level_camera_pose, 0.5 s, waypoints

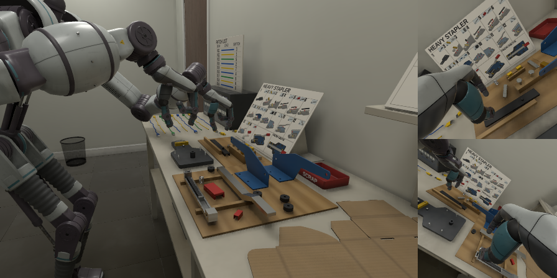R -86 182 778, 0 100 0, 93 0 36, 28, tips 22 25 153, 22 92 155, 9 54 93. L 53 291 1121, -1 100 1, -97 -1 -26, 19, tips 21 -31 153, 23 -85 155, 9 -54 93. Camera 385, 0 30 96, 100 0 0
R478546445500600500593500536028t500500500i500500500m500500500 L513573530499600501403499474019t500500500i500500500m500500500

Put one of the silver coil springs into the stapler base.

R478546444500600500593500536027 L531577528500600500403500474019t500500501i499500500
